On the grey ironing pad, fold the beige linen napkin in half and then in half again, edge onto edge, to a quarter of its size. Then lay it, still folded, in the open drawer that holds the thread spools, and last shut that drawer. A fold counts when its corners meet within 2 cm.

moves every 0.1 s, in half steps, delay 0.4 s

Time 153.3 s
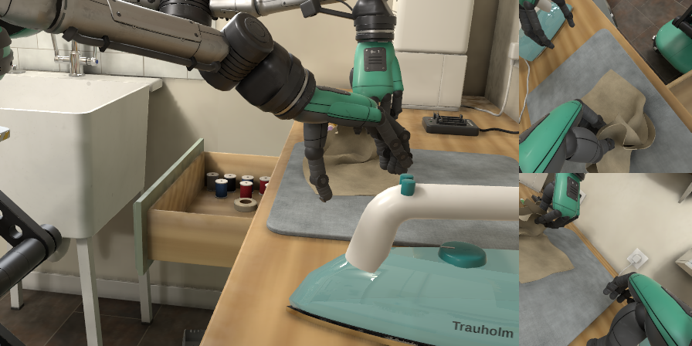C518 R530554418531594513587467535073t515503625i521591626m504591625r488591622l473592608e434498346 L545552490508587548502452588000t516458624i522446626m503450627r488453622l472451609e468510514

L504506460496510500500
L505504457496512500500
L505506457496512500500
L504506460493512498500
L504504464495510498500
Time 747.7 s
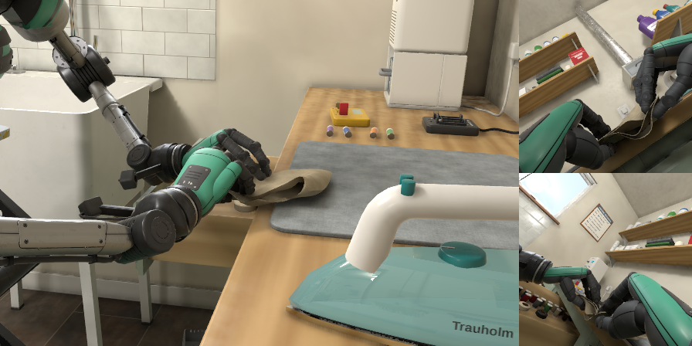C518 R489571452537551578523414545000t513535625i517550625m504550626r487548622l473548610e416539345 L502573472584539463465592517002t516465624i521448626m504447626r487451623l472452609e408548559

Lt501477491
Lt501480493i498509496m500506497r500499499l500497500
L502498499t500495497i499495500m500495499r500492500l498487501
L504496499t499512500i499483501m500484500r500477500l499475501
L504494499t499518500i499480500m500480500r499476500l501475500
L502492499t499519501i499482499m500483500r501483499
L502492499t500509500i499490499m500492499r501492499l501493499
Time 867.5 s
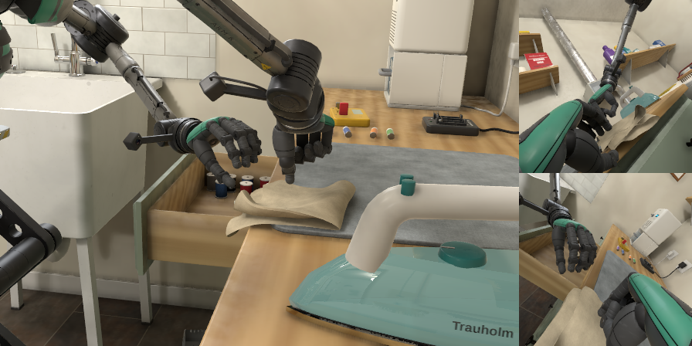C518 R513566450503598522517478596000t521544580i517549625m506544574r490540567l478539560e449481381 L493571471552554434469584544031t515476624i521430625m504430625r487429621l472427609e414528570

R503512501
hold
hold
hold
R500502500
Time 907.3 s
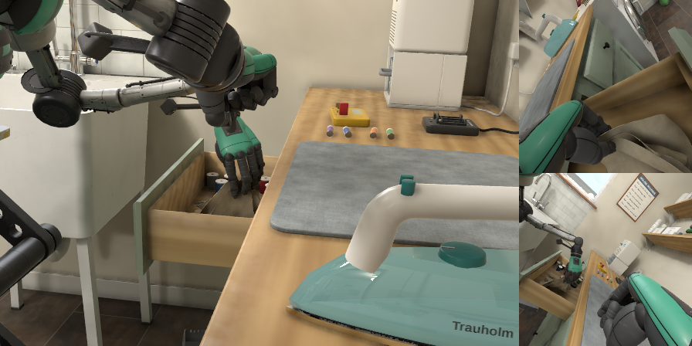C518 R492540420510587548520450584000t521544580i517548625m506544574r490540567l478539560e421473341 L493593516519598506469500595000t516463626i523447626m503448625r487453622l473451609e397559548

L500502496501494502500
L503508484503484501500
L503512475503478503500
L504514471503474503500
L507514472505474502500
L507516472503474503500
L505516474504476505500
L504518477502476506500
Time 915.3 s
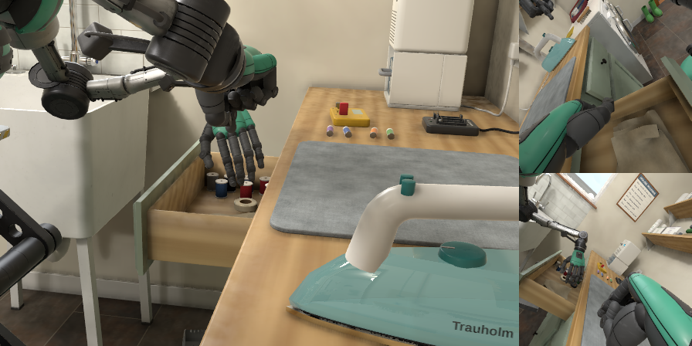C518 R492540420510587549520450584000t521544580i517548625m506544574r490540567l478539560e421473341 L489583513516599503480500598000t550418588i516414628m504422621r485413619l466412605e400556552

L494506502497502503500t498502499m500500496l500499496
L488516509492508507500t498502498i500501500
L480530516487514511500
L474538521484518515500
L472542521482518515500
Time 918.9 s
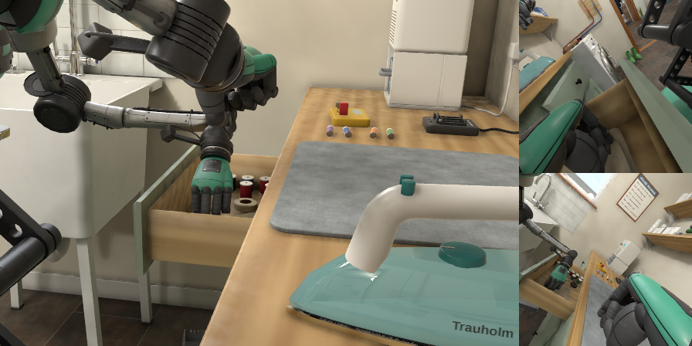C518 R492540420510587549520450584000t521544580i517548625m506544574r490540567l478539560e421473341 L476609503495598480501520598000t521456581i517452625m506456574r490460566l478461560e399561545

L516454513500490494500
L524464519500480487500e480502499
L530474523499474481500
L535480525500470478500
L537480525500470478500
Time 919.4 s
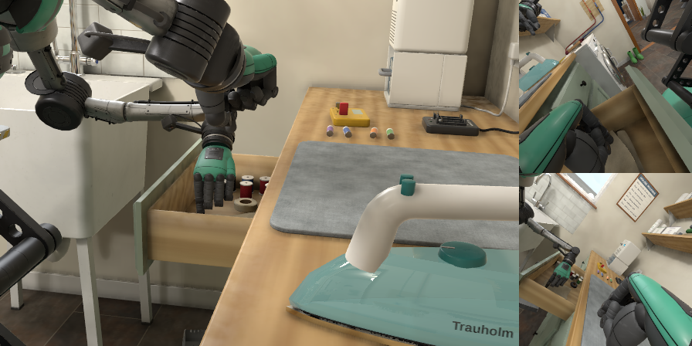C518 R492540420510587549520450584000t521544580i517548625m506544574r490540567l478539560e421473341 L478602504497598480499520598000t521456581i517452625m506456574r490460566l478461560e400560547

L538486522501470480500
L541492519504470482500
L542498516504470482500
L542502514503470484500
L536504510503474486500
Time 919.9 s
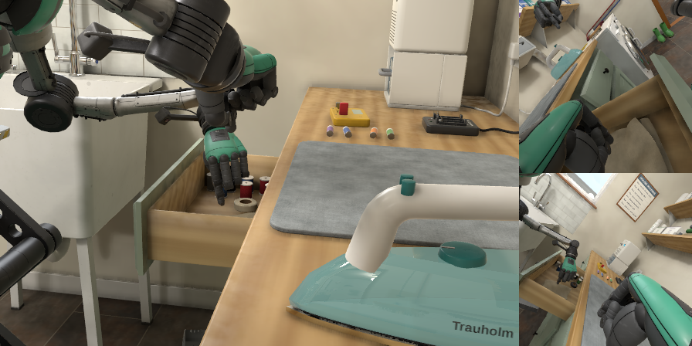C518 R492540420510587549520450584000t521544580i517548625m506544574r490540567l478539560e421473341 L487596510518597481480522595000t521456581i517452625m506456574r490460566l478461560e394561545

L531502508502478489500
L517500504502488493500
hold
L500500500
hold
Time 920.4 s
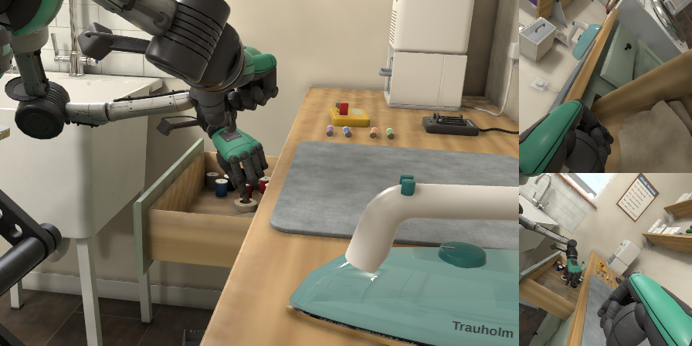C518 R492540420510587548520450584000t521544580i517548625m506544574r490540567l478539560e421473341 L497596514534594490461524589000t521456581i517452625m506456574r490460566l478461560e391564541

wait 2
L504510492499500496500
L506520487500502494500
L507528485500504494500
L507528485501504491500
L509530484
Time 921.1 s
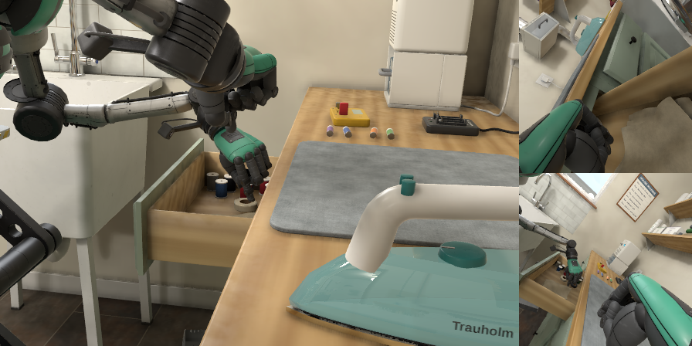C518 R492540420510587548520450584000t521544580i517548625m506544574r490540567l478539560e421473341 L499596515537593492457524587000t521456581i517452625m506456574r490460566l478461560e390565540

L509530484500502494500
L510530486
L508530488
L507524491
L506518493
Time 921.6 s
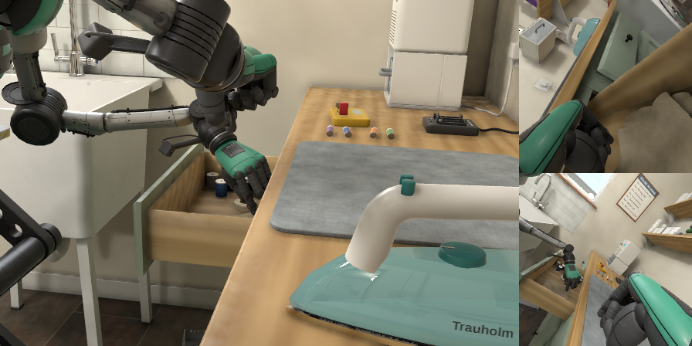C518 R492540420510587548520450584000t521544580i517548625m506544574r490540567l478539560e421473341 L502603511542590491461527588000t521456581i517452625m506456574r490460566l478461560e390566536

L503510497
hold
hold
hold
hold
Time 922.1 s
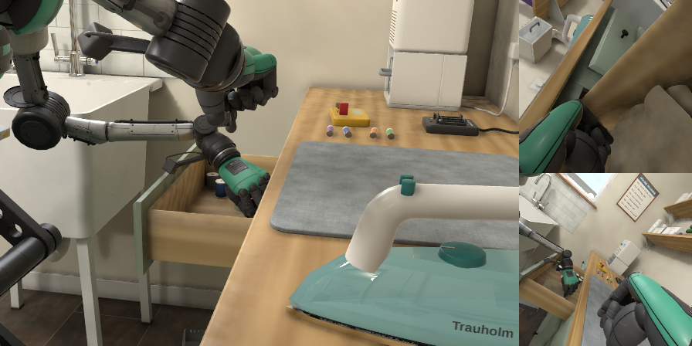C518 R492540420510587548520450584000t521544580i517548625m506544574r490540567l478539560e421473341 L504609508544589491462528588000t521456581i517452625m506456574r490460566l478461560e392568534

L500500500
hold
L500502500
hold
hold
L500500500
L500502500
hold
L500502500
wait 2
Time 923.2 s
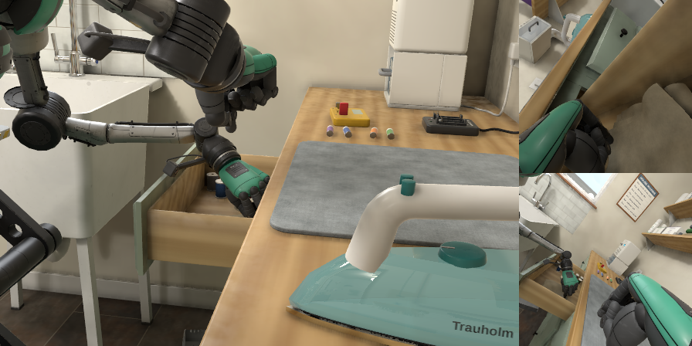C518 R492540420510587549520450584000t521544580i517548625m506544574r490540567l478539560e421473341 L504610508544589491462528588000t521456581i517452625m506456574r490460566l478461560e393568533

L500500500
L500502500
hold
hold
hold
hold
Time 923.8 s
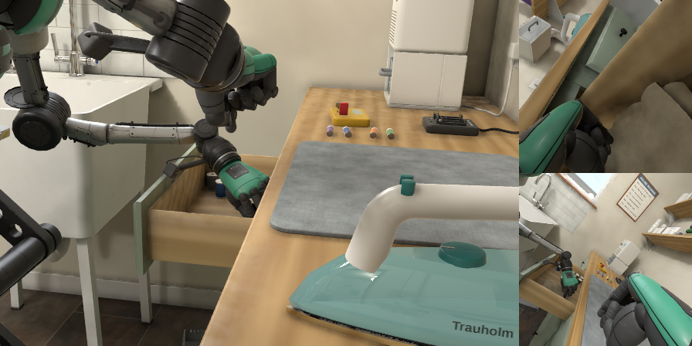C518 R492540420510587549520450584000t521544580i517548625m506544574r490540567l478539560e421473341 L504611508544589491462528588000t521456581i517452625m506456574r490460566l478461560e393568533

hold
L500500500
L500502500
hold
L500502500
hold
L500502500
hold
L498502501
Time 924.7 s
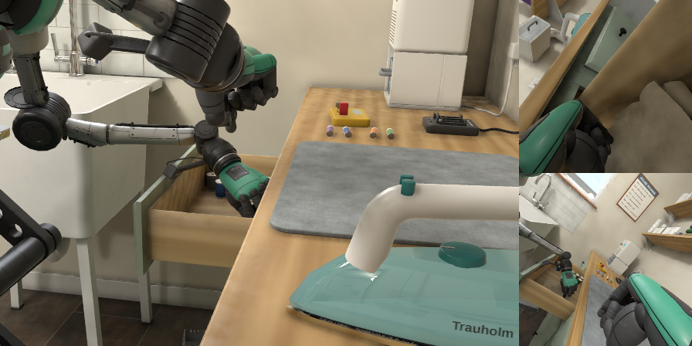C518 R492540420510587549520450584000t521544580i517548625m506544574r490540567l478539560e421473341 L504612508544589491462528588000t521456581i517452625m506456574r490460566l478461560e393568533

hold
hold
L500500500
hold
hold
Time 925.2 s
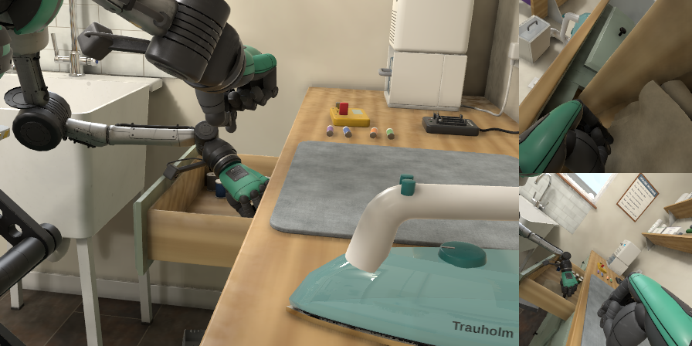C518 R492540420510587549520450584000t521544580i517548625m506544574r490540567l478539560e421473341 L504612508544589491462528588000t521456581i517452625m506456574r490460566l478461560e393568533

hold
L500500500
L500502500
hold
L500502500
L500502500
hold
L500502500
hold
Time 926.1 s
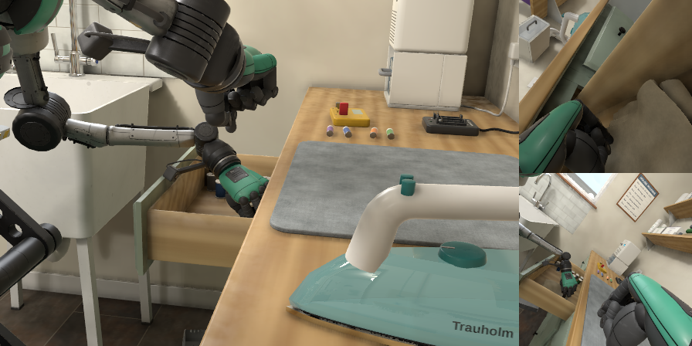C518 R492540420510587549520450584000t521544580i517548625m506544574r490540567l478539560e421473341 L504613508544589491462528588000t521456581i517452625m506456574r490460566l478461560e393568533

L500502500
hold
L500502500
hold
L500502500
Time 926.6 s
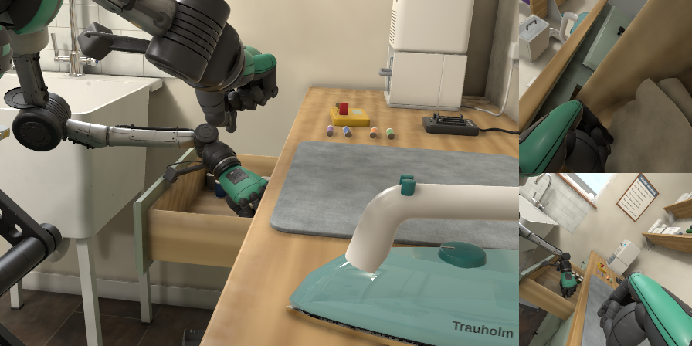C518 R492540420510587548520450584000t521544580i517548625m506544574r490540567l478539560e421473341 L504613508544589491462528588000t521456581i517452625m506456574r490460566l478461560e393568533

hold
L500502500
hold
hold
hold
L499502498
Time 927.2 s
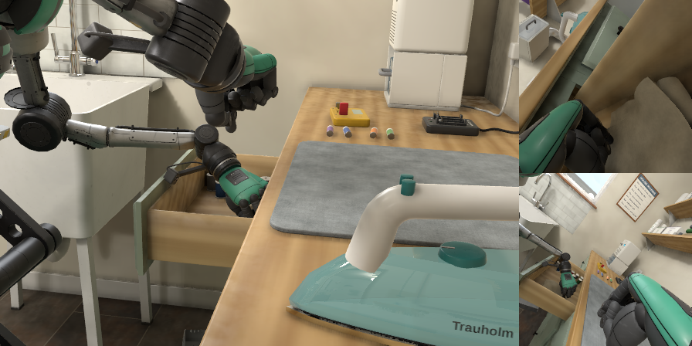C518 R492540420510587549520450584000t521544580i517548625m506544574r490540567l478539560e421473341 L504614508544589491462528588000t521456581i517452625m506456574r490460566l478461560e393568533

L496502495
L493500494
L491500493
L490502491
L492502490
L493502492
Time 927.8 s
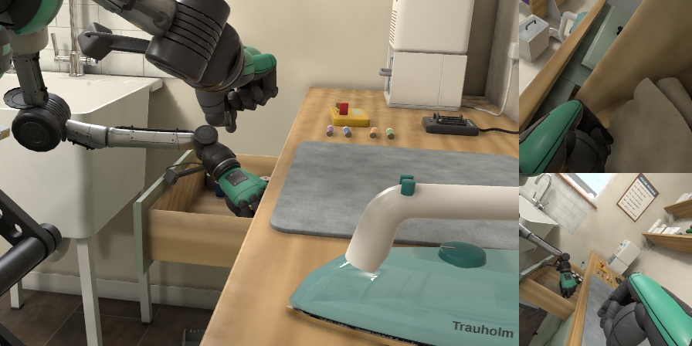C518 R492540420510587549520450584000t521544580i517548625m506544574r490540567l478539560e421473341 L504614507544589491462528588000t521456581i517452624m506456574r490460566l478461560e393568532

hold
L497500497
hold
hold
hold
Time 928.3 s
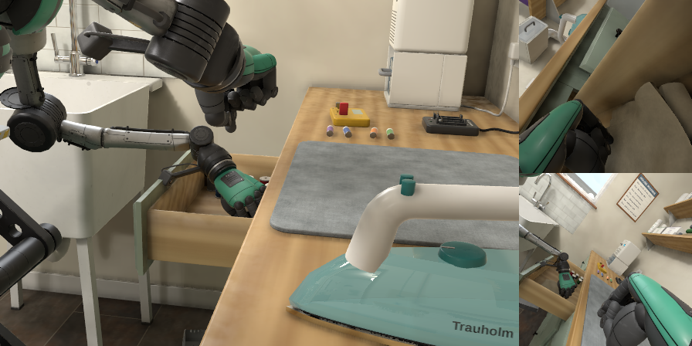C518 R492540420510587549520450584000t521544580i517548625m506544574r490540567l478539560e421473341 L502614505544589491462528588000t521456581i517452625m506456574r490460566l478461560e391568532

hold
L496502501
L491502504
L486500503
L486500503
L486502503
L489502504
L489502504
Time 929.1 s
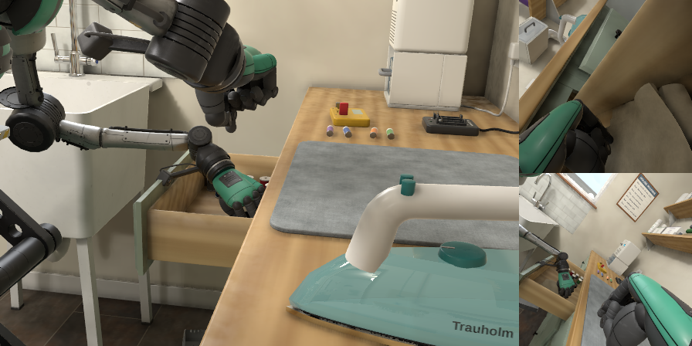C518 R492540420510587549520450584000t521544580i517548625m506544574r490540567l478539560e421473341 L501614505544589491462528588000t521456581i517451625m506456574r490460566l478461560e390568532

L489502504
L491500504
hold
Li500502499
L500502500
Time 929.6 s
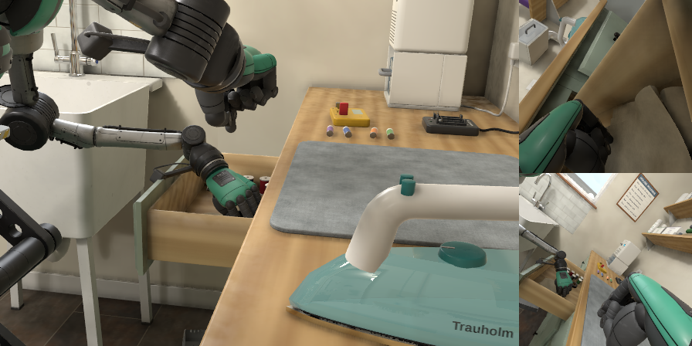C518 R492540420510587549520450584000t521544580i517548625m506544574r490540567l478539560e421473341 L498614506544589490462528588000t521456581i517451625m506456574r490460566l478461560e387568532

L500498500
L500486500i500502499
L501470502i501503499
L500458511500506504500
L500456522500512506500i500501500
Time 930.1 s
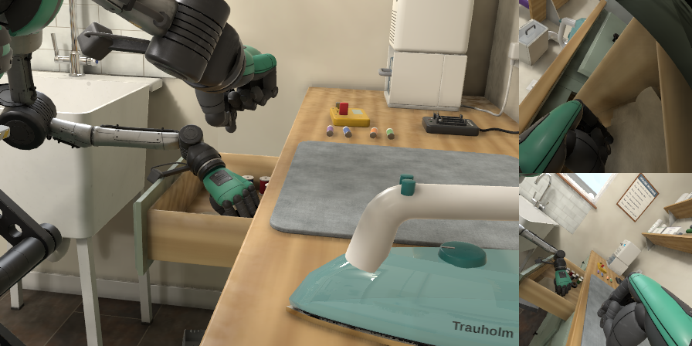C518 R492540420510587549520450584000t521544580i517548625m506544574r490540567l478539560e421473341 L497614506544589490462528588000t521456581i517452624m506456574r490460566l478461560e385567532

L500460534500518511500i500499500
L498466539499522513500i499498501
L499466543499524513500
L499468543499524513500
L502478546500524513500
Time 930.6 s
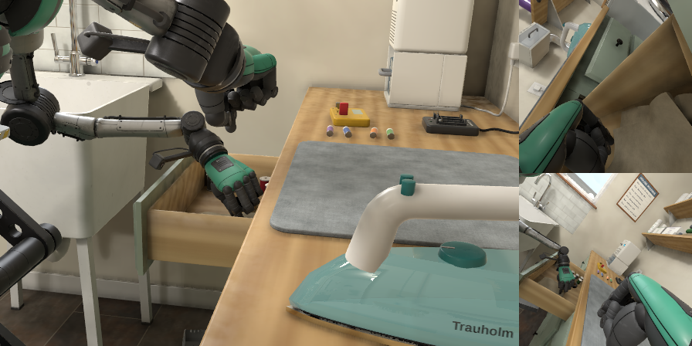C518 R492540420510587549520450584000t521544580i517548625m506544574r490540567l478539560e421473341 L496607509541590489465527590000t521456581i518455624m506456574r490460566l478461560e387566537

L504492550502522510500
L504502552504522509500
L504508552503520507500
L504508550503518507500
L503508548503518507500
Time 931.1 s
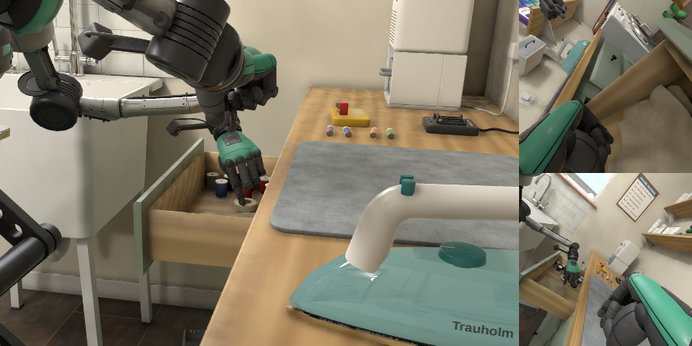C518 R492540420510587549520450584000t521544580i517548625m506544574r490540567l478539560e421473341 L495599519528594482481524595000t521456581i517452625m506456574r490460566l478461560e397560547

L505508541503516507500
L503506531502512506500
L502502516
hold
hold
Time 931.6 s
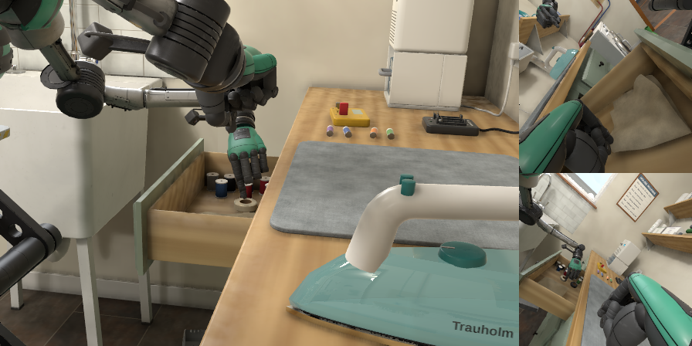C518 R492540420510587548520450584000t521544580i517548625m506544574r490540567l478539560e421473341 L496600532519596480495521598000t521456581i517452625m506456574r490460566l478461560e408555552

hold
hold
L502506493
L504514483
L505516479
L502516478
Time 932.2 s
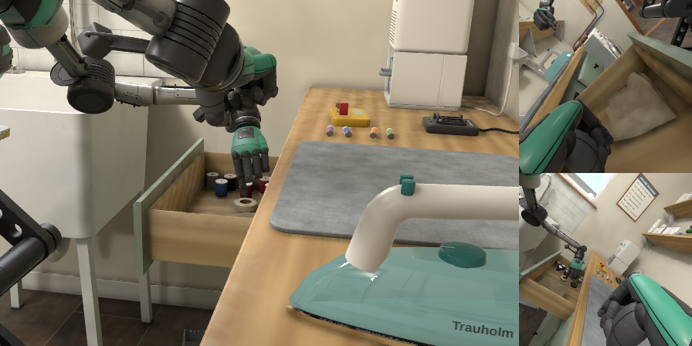C518 R492540420510587549520450584000t521544580i517548625m506544574r490540567l478539560e421473341 L496601537514597480501520598000t521456581i517452624m506456574r490460566l478461560e413553553

L500516477
L498516477
L496514478
L495512476
L495512476
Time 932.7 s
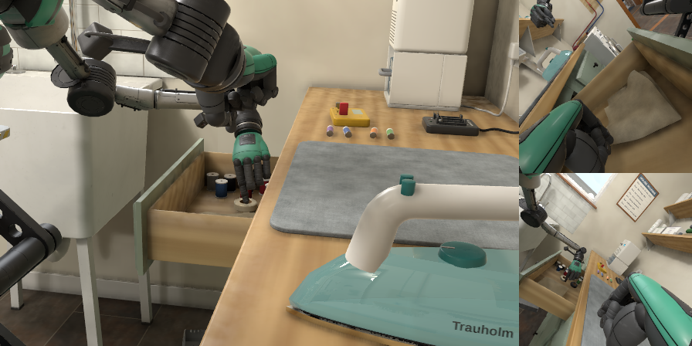C518 R492540420510587548520450584000t521544580i517548625m506544574r490540567l478539560e421473341 L497604534514597480501520598000t521456581i517452624m506456574r490460566l478461560e413554551

L496514478
L496514478
L495512481
L496508489i500499500
L499504496
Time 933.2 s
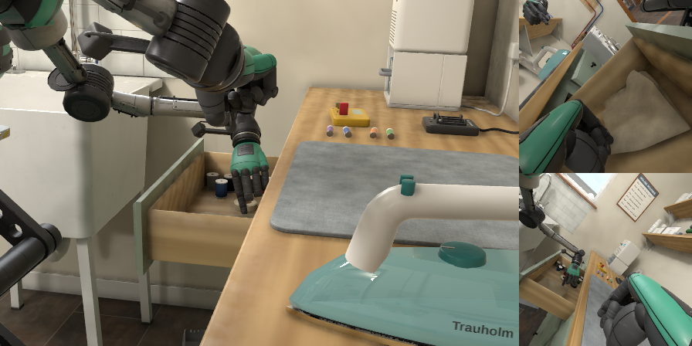C518 R492540420510587548520450584000t521544580i517548625m506544574r490540567l478539560e421473341 L496608527514597480501520598000t521456581i517452624m506456574r490460566l478461560e412556549

hold
hold
L500498500
hold
Li499497501
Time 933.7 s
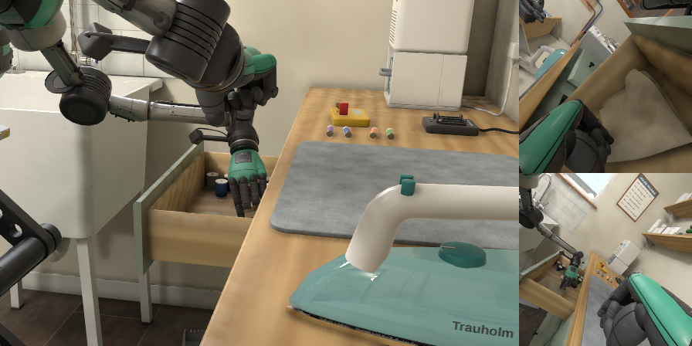C518 R492540420510587549520450584000t521544580i517548625m506544574r490540567l478539560e421473341 L496611524514597480501520598000t521456581i517453624m506456574r490460566l478461560e411558548

hold
L499500498i499496501
L499502492
L496504484
L494506479i500498501
L494506479
L494506479i500499500
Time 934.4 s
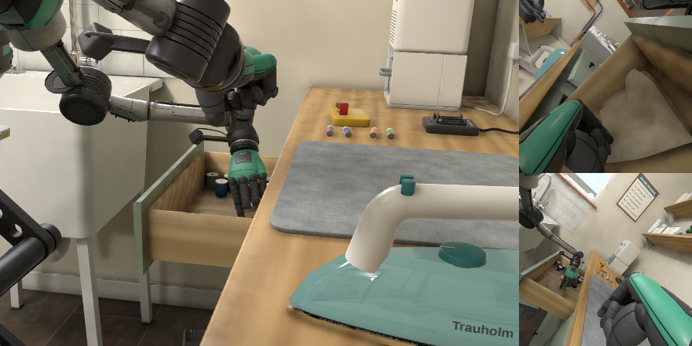C518 R492540420510587549520450584000t521544580i517548625m506544574r490540567l478539560e421473341 L496611523514597480501520598000t521456581i517453624m506456574r490460566l478461560e411558548

L495504481
L498502488
hold
hold
hold
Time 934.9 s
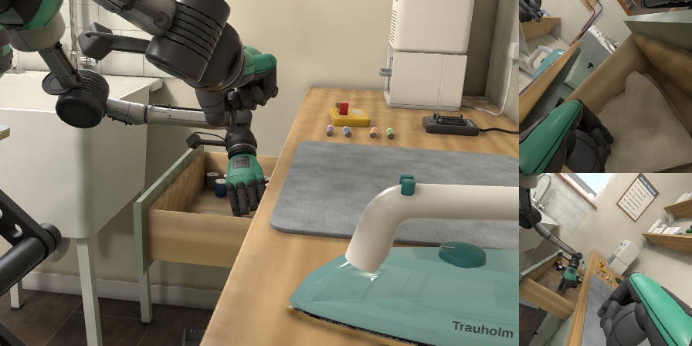C518 R492540420510587549520450584000t521544580i517548625m506544574r490540567l478539560e421473341 L495612519514597480501520598000t521456581i517452625m506456574r490460566l478461560e409559546

L500496500
L499486503
L498474507
L499468513501500502500
L498468522501500504500
L494470530502502506500
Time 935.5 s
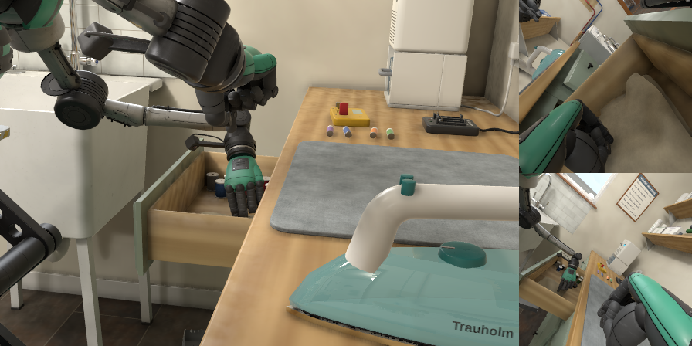C518 R492540420510587548520450584000t521544580i517548625m506544574r490540567l478539560e421473341 L494612517514597480501520598000t521456581i517452624m506456574r490460566l478461560e409559546

L492476535503502507500
L493478537503502507500
L493480539503502507500
L495488538502502506500
L497498537502500506500
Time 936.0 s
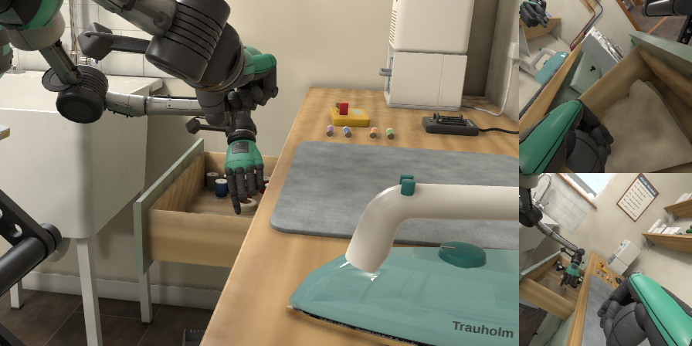C518 R492540420510587549520450584000t521544580i517548625m506544574r490540567l478539560e421473341 L493605522512597481501519598000t521456581i517452624m506456574r490460566l478461560e409557549

L497506533
L498510524
L501514508
L504516492
L503516484
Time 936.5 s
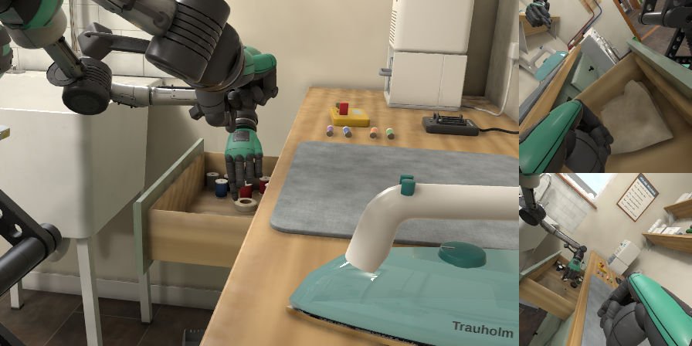C518 R492540420510587549520450584000t521544580i517548625m506544574r490540567l478539560e421473341 L492602532506598483501517599000t521456581i517452624m506456574r490460566l478461560e410553553

L502516482
L504516482
L503516480
L503514480
L503512480
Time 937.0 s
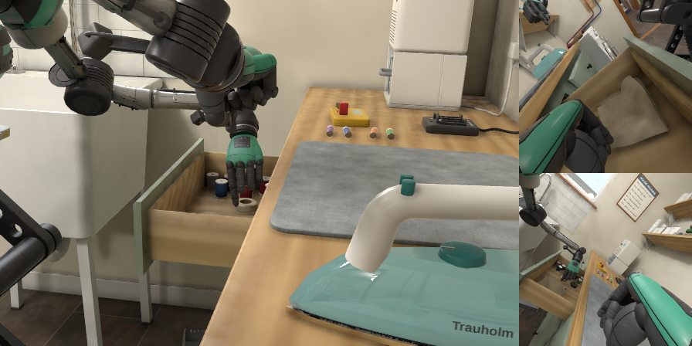C518 R492540420510587548520450584000t521544580i517548625m506544574r490540567l478539560e421473341 L492605532505598483501517599000t521456581i517452624m506456574r490460566l478461560e412554552

L505510479
L504510477
L503508480
L502508482
L502504489
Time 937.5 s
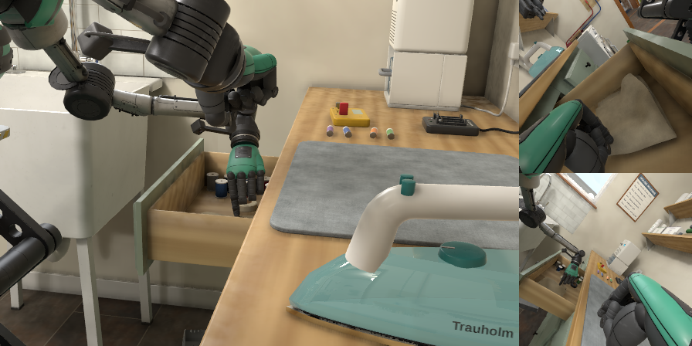C518 R492540420510587548520450584000t521544580i517548625m506544574r490540567l478539560e421473341 L493609527505598483501517599000t521456581i517452624m506456574r490460566l478461560e412555550

hold
hold
hold
L498484501
L500468504
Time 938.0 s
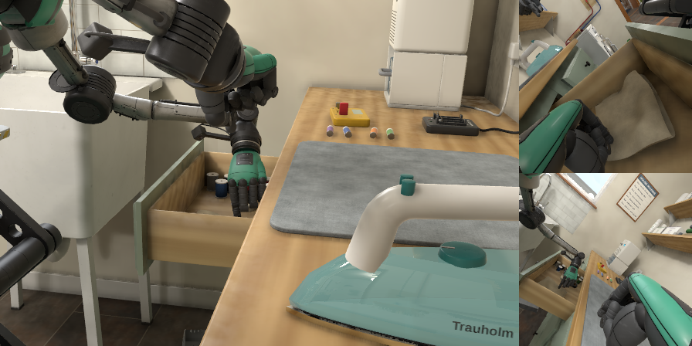C518 R492540420510587548520450584000t521544580i517548625m506544574r490540567l478539560e421473341 L494611523505598483501517599000t521456581i517452624m506456574r490460566l478461560e413557548

L508460514499500496500
L514462525498500494500
L520468531497500493500
L522478535498498494500
L519492533499498496500
L513502529
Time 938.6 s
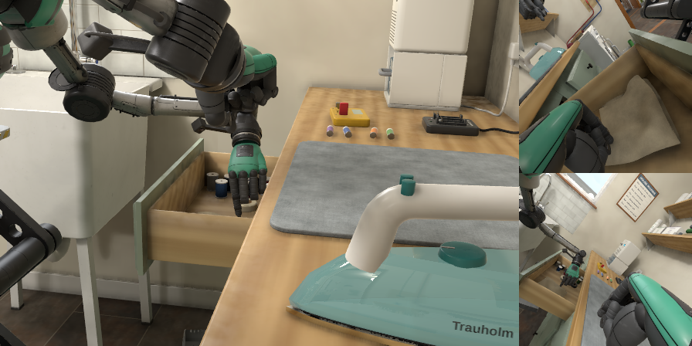C518 R492540420510587549520450584000t521544580i517548625m506544574r490540567l478539560e421473341 L494606524506598483501517599000t521456581i517452624m506456574r490460566l478461560e413556549

L506506517
hold
hold
hold
hold
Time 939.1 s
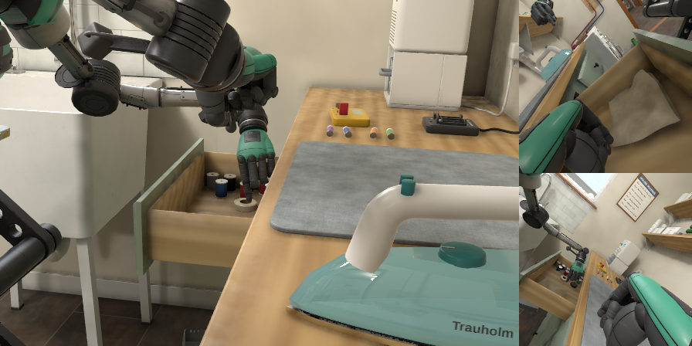C518 R492540420510587548520450584000t521544580i517548625m506544574r490540567l478539560e421473341 L499602532511598481501519598000t521456581i517452624m506456574r490460566l478461560e416553551

L500508494
L502516489
L503520484
L503520484
L499518481
L497516480
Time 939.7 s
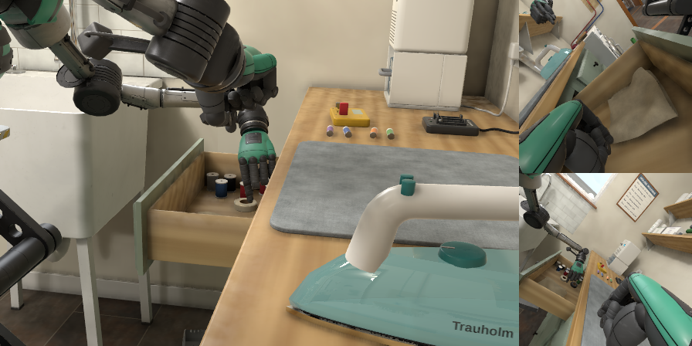C518 R492540420510587548520450584000t521544580i517548625m506544574r490540567l478539560e421473341 L499603532511598481501519598000t521456581i517452624m506456574r490460566l478461560e417553551

L494514479
L494514479
L493512477
L492512478
L492510478
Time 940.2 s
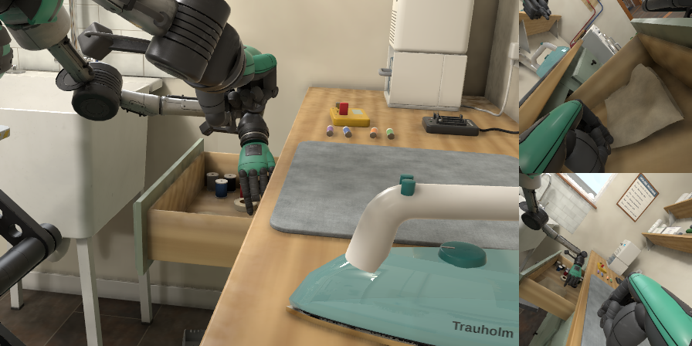C518 R492540420510587548520450584000t521544580i517548625m506544574r490540567l478539560e421473341 L500608528511598481501519598000t521456581i517452624m506456574r490460566l478461560e417555548

L493508481
L496504489
L499502496
hold
hold
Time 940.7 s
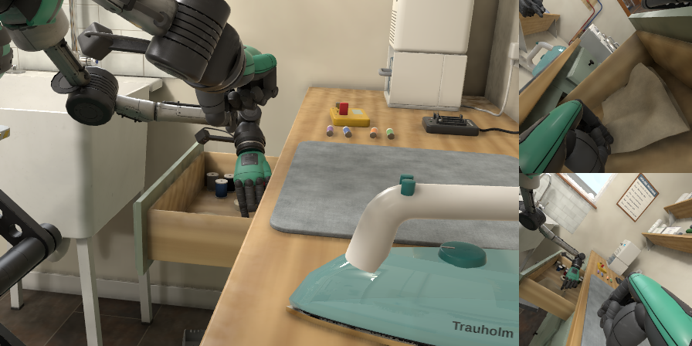C518 R492540420510587548520450584000t521544580i517548625m506544574r490540567l478539560e421473341 L498611522511598482501518598000t521456581i517452624m506456574r490460566l478461560e415557547

L496498491
L494498483
L493498477
L493498477
L493498477
L494500479
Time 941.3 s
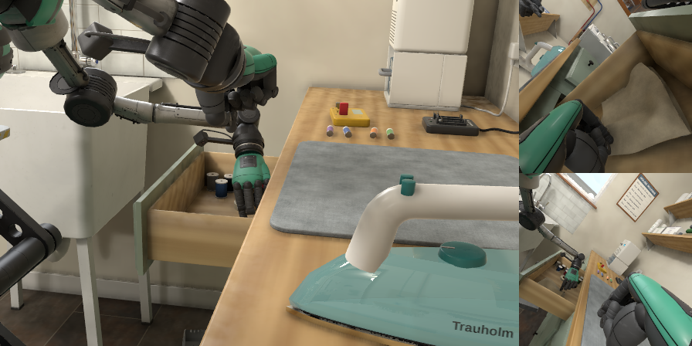C518 R492540420510587548520450584000t521544580i517548625m506544574r490540567l478539560e421473341 L497612520511598482501518598000t521456581i517452624m506456574r490460566l478461560e414558546

L496500478
L495500476
L495500476
L495500481
L496500489
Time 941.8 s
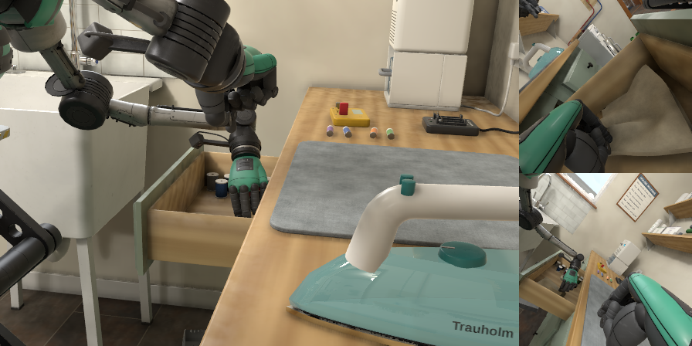C518 R492540420510587549520450584000t521544580i517548625m506544574r490540567l478539560e421473341 L496612515511598482501518598000t521456581i517452624m506456574r490460566l478461560e412559545

hold
hold
Li499500500
hold
Li500501500
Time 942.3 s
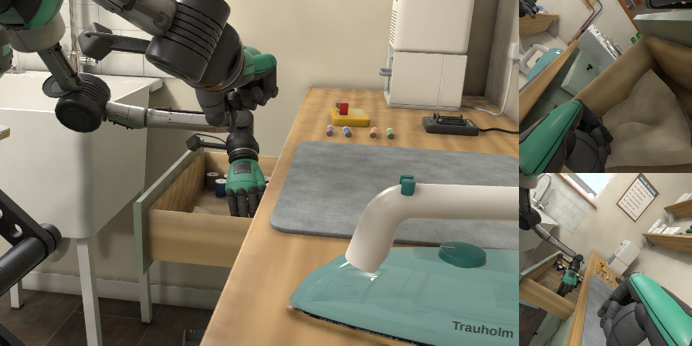C518 R492540420510587549520450584000t521544580i517548625m506544574r490540567l478539560e421473341 L495612509511598482501518598000t521456581i517453624m506456574r490460566l478461560e410560544

Li500501499
L500500500i500502499
L501504502
L501508504i500498501
L501508504
L500506504
Li499498501
L501502502
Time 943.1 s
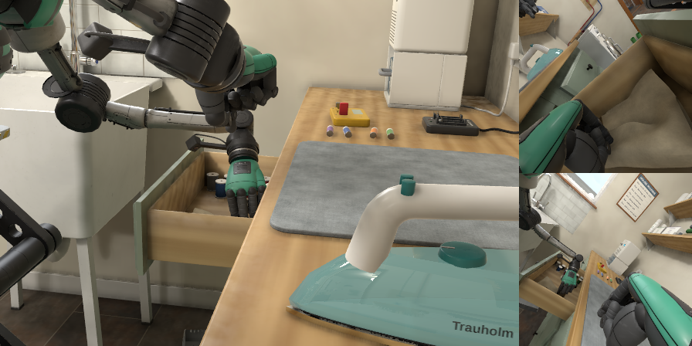C518 R492540420510587549520450584000t521544580i517548625m506544574r490540567l478539560e421473341 L495612510511598482501518598000t521456581i518455623m506456574r490460566l478461560e411560544

hold
L500500500
hold
hold
hold
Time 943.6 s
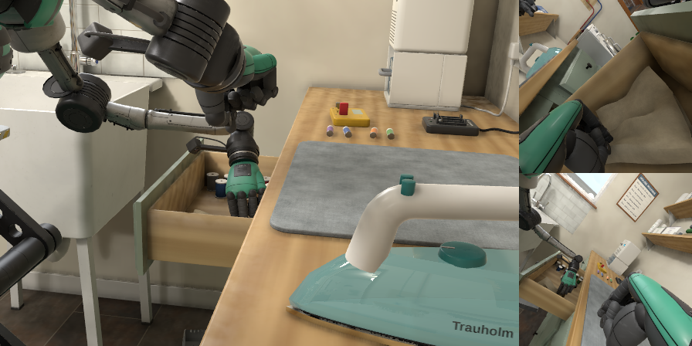C518 R492540420510587549520450584000t521544580i517548625m506544574r490540567l478539560e421473341 L495613510511598482501518598000t521456581i517452625m506456574r490460566l478461560e411560544

L500502500
hold
L500502500
L500502500
hold
L502502506
